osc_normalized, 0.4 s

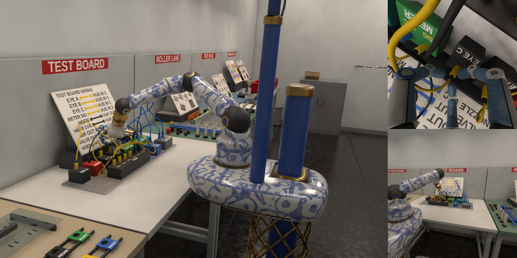R 682 -97 88, 42 -26 -87, 9 96 -25, 25, tips 0 -23 132, 16 9 132, -18 10 132. Base. Camera -198 1274 597, 31 -92 -25, -94 -33 5

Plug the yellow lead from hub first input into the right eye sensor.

[-0.043, 0.030, 0.170, 0.000, 0.000, 0.000, 0.49, 0.000, -0.046, 0.003, 0.010, 0.006, -0.006, -0.012, 0.007, -0.006, 0.000, 0.000, 0.000]
